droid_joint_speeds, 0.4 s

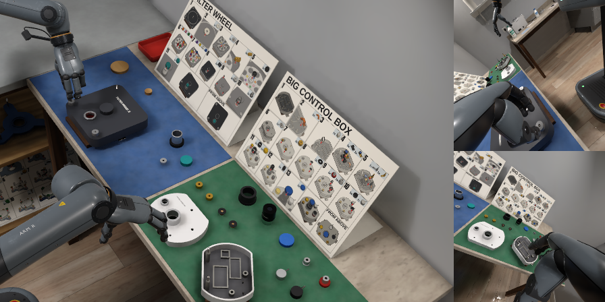R joints 77 120 -63 120 -78 60 -156, 465 -317 1095, 0 0 -100, 100 0 0, 96, tips 17 -13 122, 29 106 123, 6 107 125, -18 107 121. L joints -34 112 32 113 143 -61 -69, 439 328 965, 0 0 -100, -18 98 0, 29, tips 17 -24 124, 26 -70 125, 6 -70 124, -13 -40 67. Torso joints 599. Base. Camera 291 -1117 2180, 30 64 -71, 93 -35 8

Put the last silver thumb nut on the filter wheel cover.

[0.00, 0.00, 0.00, 0.00, 0.00, 0.00, 0.00, 0.00, 0.000, 0.000, 0.000, 0.000, 0.000, 0.000, 0.000, 0.000, 0.000, 0.000, 0.000, 0.000, 0.14, -0.10, 0.10, -0.02, -0.06, -0.22, 0.17, 0.71, 0.000, -0.004, 0.000, 0.000, 0.003, 0.000, 0.000, 0.004, -0.001, 0.000, 0.000, 0.000, 0.000, 0.000, 0.000, 0.000]
